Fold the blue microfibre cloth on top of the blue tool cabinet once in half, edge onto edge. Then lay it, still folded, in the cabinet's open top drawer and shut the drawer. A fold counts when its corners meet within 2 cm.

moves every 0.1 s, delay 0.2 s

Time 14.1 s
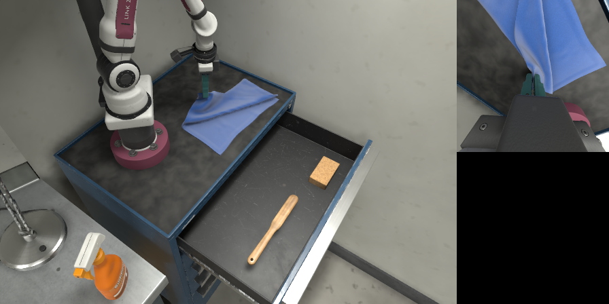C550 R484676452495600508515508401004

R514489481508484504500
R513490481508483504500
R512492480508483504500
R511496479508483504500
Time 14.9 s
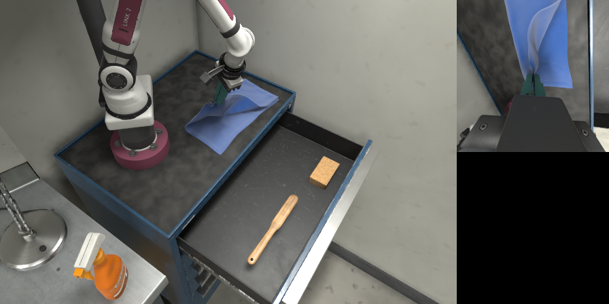C550 R494670435476594525553535423004

R504514472508484505500
R503514474507485504500
R503512477506487503500
R502507486503492502500
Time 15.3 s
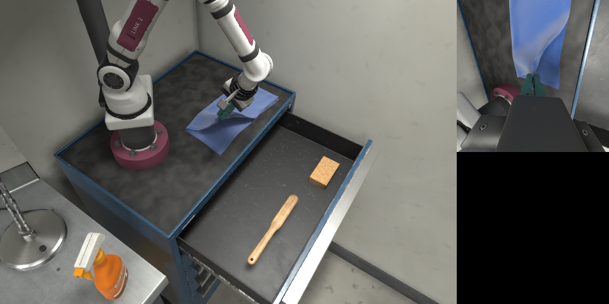C550 R497675424464588530566547441004

hold
R500500499
hold
R500500500500499500500
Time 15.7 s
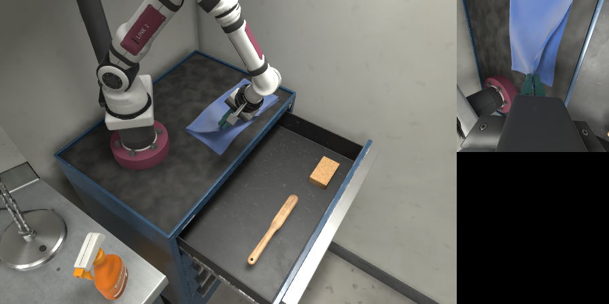C550 R497677419459586529570550450004

R500500500
R500501499
R499509495
R497519490
R497526487
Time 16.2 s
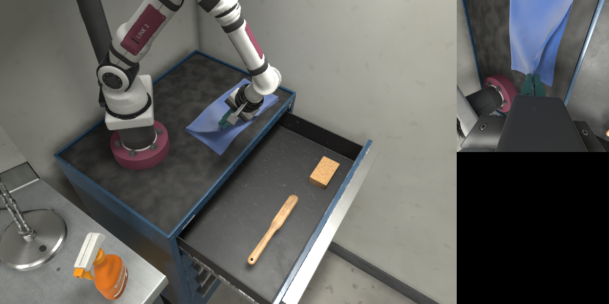C550 R497677419459587529571550450004

R499527488
R502525491
R504522494499500499514
R504514496
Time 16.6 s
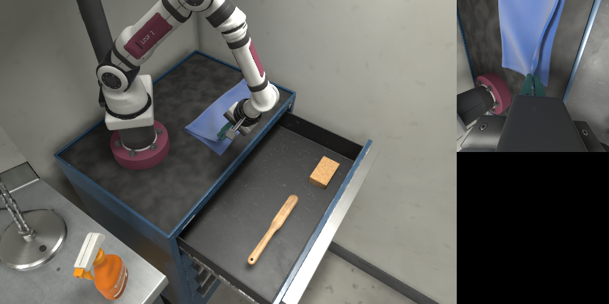C550 R497687415458586529570551450004

R503505498
hold
hold
R500500500
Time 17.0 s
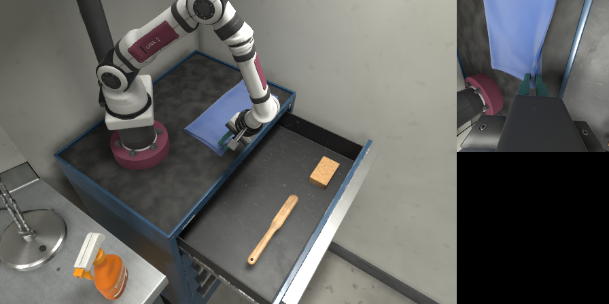C550 R498693413459586529571550450018

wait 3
R505488498499502500500
R510476498498505500500
R513470503496510499500
R513471510494515499535
